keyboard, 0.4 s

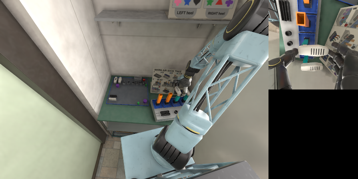R 431 716 587, -1 100 2, -13 -3 99, 97, tips 0 -61 175, 30 69 178, 0 60 178, -30 68 178. Base. Camera 953, 0 77 64, 100 0 0

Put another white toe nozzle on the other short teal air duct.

> d4 s2 j3 x15
